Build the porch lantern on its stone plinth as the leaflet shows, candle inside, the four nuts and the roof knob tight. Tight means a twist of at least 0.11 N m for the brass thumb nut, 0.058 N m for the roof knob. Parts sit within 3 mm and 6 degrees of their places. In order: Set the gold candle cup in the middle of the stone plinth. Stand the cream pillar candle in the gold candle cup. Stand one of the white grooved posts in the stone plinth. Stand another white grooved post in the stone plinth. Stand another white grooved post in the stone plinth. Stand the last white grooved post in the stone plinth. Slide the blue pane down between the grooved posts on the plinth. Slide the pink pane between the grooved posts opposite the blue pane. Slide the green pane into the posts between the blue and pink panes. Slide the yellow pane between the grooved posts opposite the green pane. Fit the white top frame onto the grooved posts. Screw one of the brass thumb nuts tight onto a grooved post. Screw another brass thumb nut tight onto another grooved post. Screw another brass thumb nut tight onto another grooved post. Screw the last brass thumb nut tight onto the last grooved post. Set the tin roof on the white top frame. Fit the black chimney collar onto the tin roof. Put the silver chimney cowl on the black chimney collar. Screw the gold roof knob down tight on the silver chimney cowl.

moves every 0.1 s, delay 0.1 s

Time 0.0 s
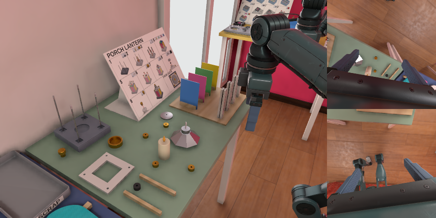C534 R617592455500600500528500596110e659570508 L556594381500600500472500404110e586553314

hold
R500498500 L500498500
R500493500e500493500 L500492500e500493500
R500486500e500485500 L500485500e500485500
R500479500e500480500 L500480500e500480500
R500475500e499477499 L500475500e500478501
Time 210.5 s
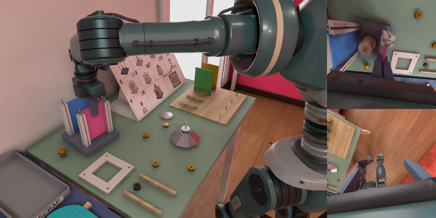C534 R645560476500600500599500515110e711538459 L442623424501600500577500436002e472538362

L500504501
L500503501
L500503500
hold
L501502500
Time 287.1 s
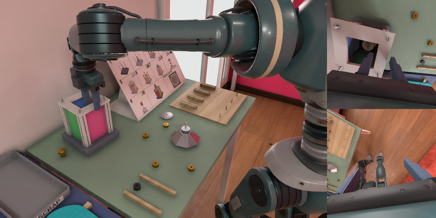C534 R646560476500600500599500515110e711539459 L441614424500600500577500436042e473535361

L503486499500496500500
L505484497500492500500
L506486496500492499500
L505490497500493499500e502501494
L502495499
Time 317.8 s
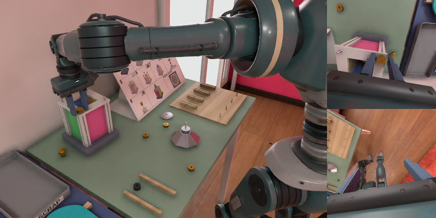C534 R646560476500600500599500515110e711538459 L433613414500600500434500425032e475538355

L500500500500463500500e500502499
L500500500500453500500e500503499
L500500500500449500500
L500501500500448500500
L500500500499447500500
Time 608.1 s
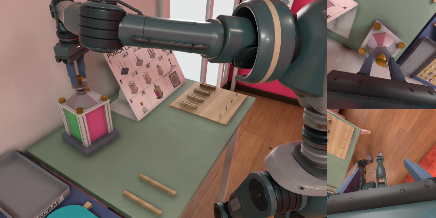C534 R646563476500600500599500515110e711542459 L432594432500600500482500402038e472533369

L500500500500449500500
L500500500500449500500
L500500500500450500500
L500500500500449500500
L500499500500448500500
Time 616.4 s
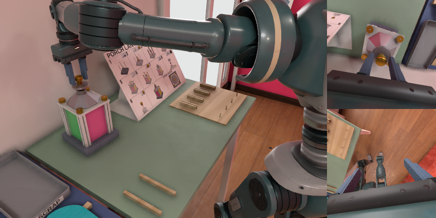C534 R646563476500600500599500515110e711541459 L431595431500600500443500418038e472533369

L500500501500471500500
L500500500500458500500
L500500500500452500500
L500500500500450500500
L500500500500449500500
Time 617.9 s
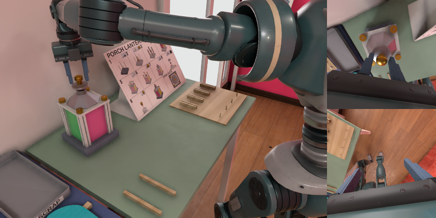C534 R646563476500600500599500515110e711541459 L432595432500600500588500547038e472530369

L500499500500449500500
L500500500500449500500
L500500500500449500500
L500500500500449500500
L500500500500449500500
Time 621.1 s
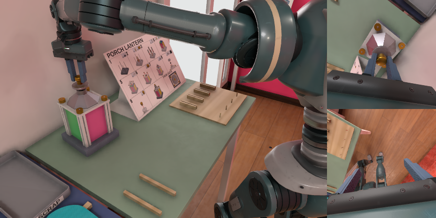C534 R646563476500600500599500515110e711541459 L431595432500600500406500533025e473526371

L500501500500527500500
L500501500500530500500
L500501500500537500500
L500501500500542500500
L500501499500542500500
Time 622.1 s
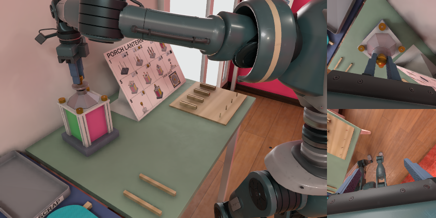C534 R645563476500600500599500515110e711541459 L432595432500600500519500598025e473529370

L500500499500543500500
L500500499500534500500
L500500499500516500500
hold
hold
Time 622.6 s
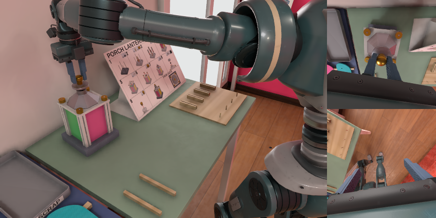C534 R646563476500600500599500515110e711541459 L432595432500600501574500568025e472530369

L500500499499513500500
L500500499499527500500
L500501500500531500500
L500501500500531500500
L500501500500531500500
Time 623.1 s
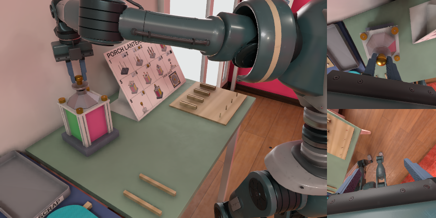C534 R646563476500600500599500515110e711541459 L432595432500600500592500540025e472530369

L500500500500532500500
L500500499500532500500
L500500499500529500500
L500500499499518500500
hold
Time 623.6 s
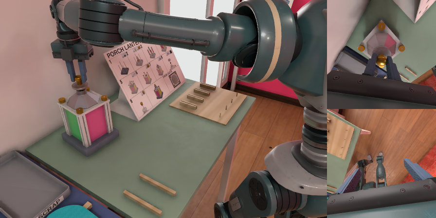C534 R646563476500600500599500515110e711541459 L432595432500600500598500483025e472531369

L500501500500501500500
hold
hold
L500500500500513500500
L500500500500527500500
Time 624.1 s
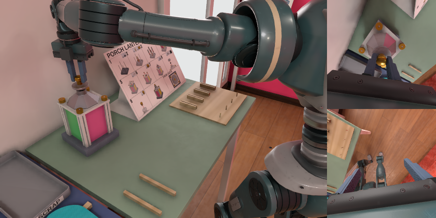C534 R646563476500600500599500515110e711541459 L432595432500600500597500474025e472531369

L500500500500532500500
L500500499500532500500
L500500500500532500500
L501500500500532500500
L501501500500532499500
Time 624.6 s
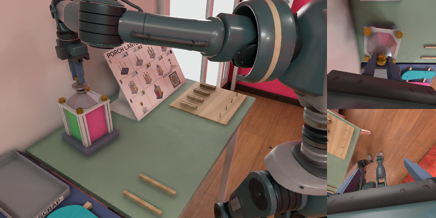C534 R645563476500600500599500515110e711541459 L432595432500600500565500424026e472532369

L501501499499530499500
L501501500499519500500
hold
hold
L500501500500509500500
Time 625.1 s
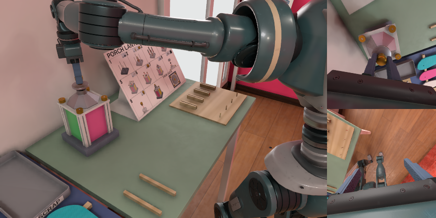C534 R646563476500600500599500515110e711541459 L432595432500600499535500406025e472532369

L500501500500518500500
L500500499500521500500
L500500499500521499500
L500500499500521500500
L500500499500520500500
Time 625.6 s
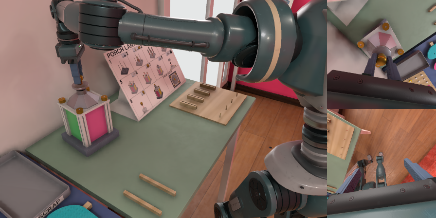C534 R646563476500600500599500515110e711541459 L432595432500600500502500400025e472532369

L500500499500512500500
hold
L500500500500501500500
hold
L500500499500502500500
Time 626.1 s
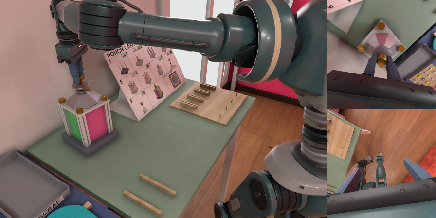C534 R646563476500600500599500515110e711541459 L432595432500600500488500401025e472532369

L500500499500509500500
L500500500499517500500
L501501500499521500500
L500501500500522500500e500504499
L500500499500522500500
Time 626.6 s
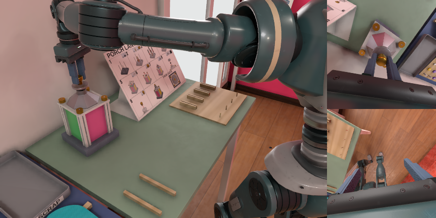C534 R646563476500600500599500515110e711541459 L432595432500600500462500407025e472533369

L500500499500520500500
L500500499500512500500
hold
hold
L500500500500500500515
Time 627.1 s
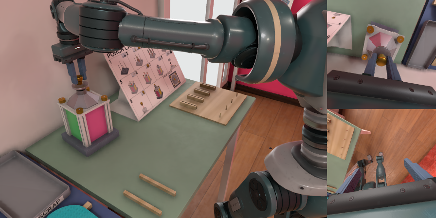C534 R646563476500600500599500515110e711542459 L432595432500600500442500418025e472533369

L500500500500500500511
hold
hold
L500500500500498500500
L499500500500489500500
L499500500500478500500
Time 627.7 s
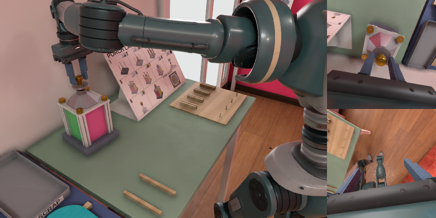C534 R646563476500600500599500515110e711542459 L432595432500600500443500418036e472533369

L500500500500465500500
L500499500500454500500
L500499500500450500500
L500499501500449500500
L500499501500449500500
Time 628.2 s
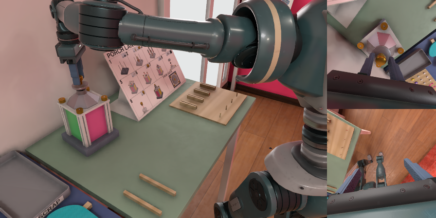C534 R646563476500600500599500515110e711542459 L432595431500600500510500401036e472533369

L500500500500451500500
L500500500500460500500
L500500500500472500500e500502499
L500500500500485500500
hold
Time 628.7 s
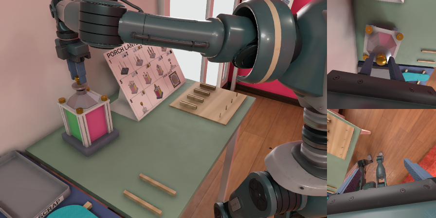C534 R646563476500600500599500515110e711542459 L432594432500600499579500439036e472532369

L500500500500499500500
L500500500500500500481
hold
hold
hold
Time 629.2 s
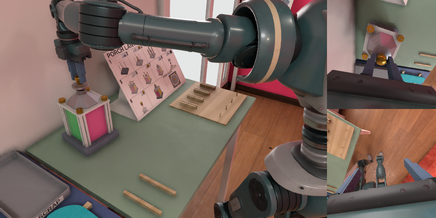C534 R646563476500600500599500515110e711542459 L432594432500600500582500442026e472532369

L500500500500501500500
L500500500500505500500
L500500500500510500500
L500500500500516500500
L501500500500521500500
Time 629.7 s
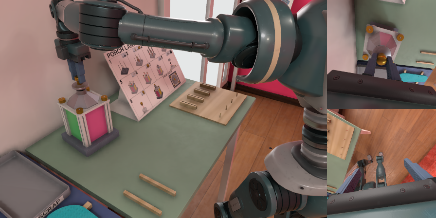C534 R646563476500600500599500515110e711542459 L432594432500600500577500437025e472533369

L501501500500523500500
L501501500500523500500
L501501500500519500500
L500501500500514500500
hold
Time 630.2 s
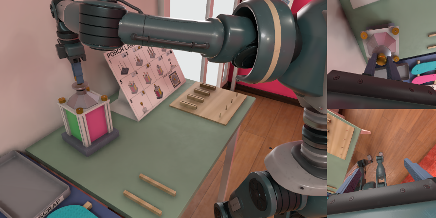C534 R646563476500600500599500515110e711542459 L432594432500600500547500412025e472532369

L500501500500502499500
hold
hold
L500501500500510500500
L500501500500520500500
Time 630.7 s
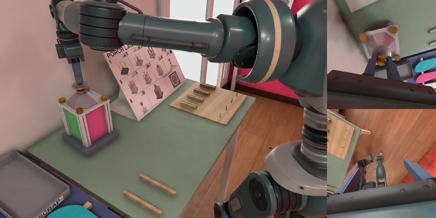C534 R646563476500600500599500515110e711542459 L432594432500600500542500409025e472533369

L500501499500523500500
L500501500500523500500
L500501500499523500500
L500501499499522500500
L500501499500514500500
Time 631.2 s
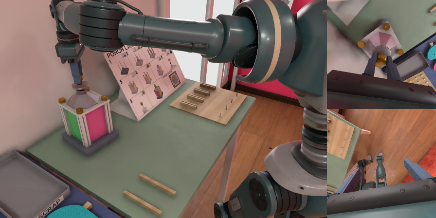C534 R646563476500600500599500515110e711542459 L432594432500600500503500400025e472533369

hold
hold
L499501499500510500500
L499501499500520500500
L500501499499523500500
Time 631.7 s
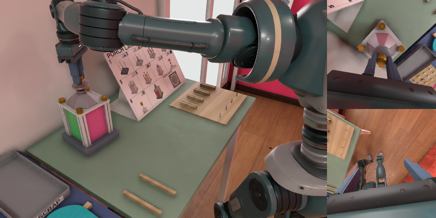C534 R646563476500600500599500515110e711542459 L432594432500600500485500401025e472533369

L500501499499523500500
L500501499500523500500
L499500499500522500500
L499500499500514500500
hold
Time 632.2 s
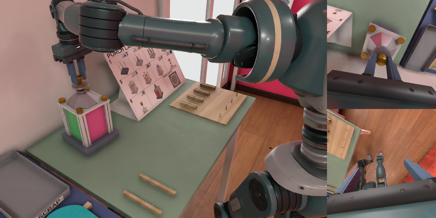C534 R646563476500600500599500515110e711542459 L432595432500600500446500416025e472533369

hold
L500500499500500501525
hold
hold
L500500501
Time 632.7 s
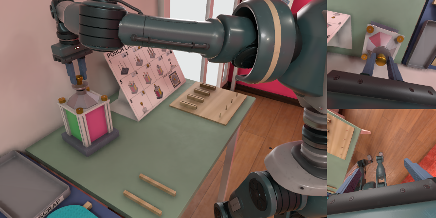C534 R646563476500600500599500515110e711542459 L431595431500600500442500418034e472533368

hold
hold
L500499500500500500504
L500493500
L499486500500500500513
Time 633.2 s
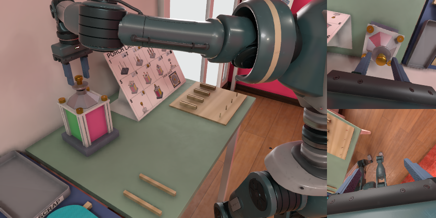C534 R646563476500600500599500515110e711542459 L432594432500600500442500418054e472533369

L500480500
L501478499500500500518
L504480498500499500500
L508482496500498500527e502495494
L519486491499495500500
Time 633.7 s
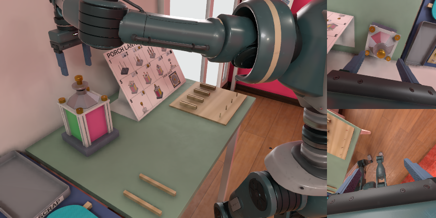C534 R646563476500600500599500515110e711542459 L433584431499600500443500418085e473531368

L529490486500493500515
L533495484500492499500
L533500485500492499503
L533504487500492499500
L534506487500493499500
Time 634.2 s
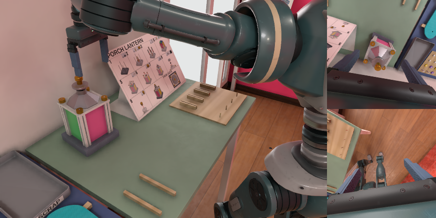C534 R646563476500600500599500515110e711542459 L449580424499600500455500411107e479521357

L535509487500493500500
L536512487500493500503
L536515487500492499500
L536517488500492499500
L528515491500495499500
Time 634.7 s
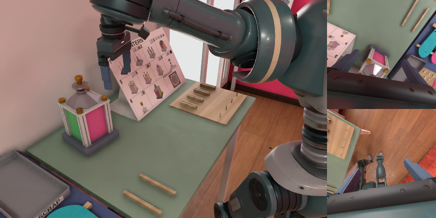C534 R646563476500600500599500515110e711542459 L468587416499600500468500405110e487514347

L519513494500496499500
L509507497
L503502499
hold
hold
hold
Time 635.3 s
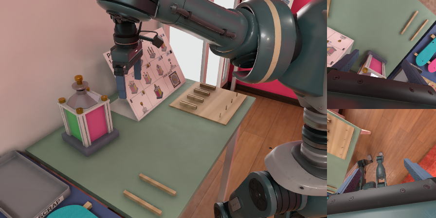C534 R646563476500600500599500515110e711541459 L476591414500600500473500404110e489513344

hold
hold
L499501500
hold
hold
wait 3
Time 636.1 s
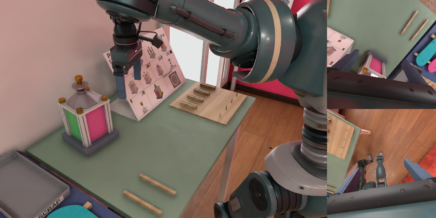C534 R646563476500600500599500515110e711542459 L476592414500600500473500404110e489513345

hold
hold
hold
hold
hold
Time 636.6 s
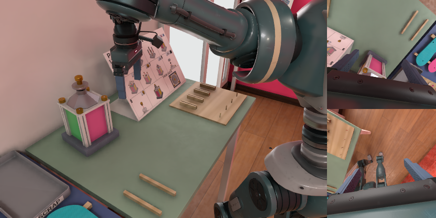C534 R646563476500600500599500515110e711542459 L476592414500600500473500404110e489513345

done
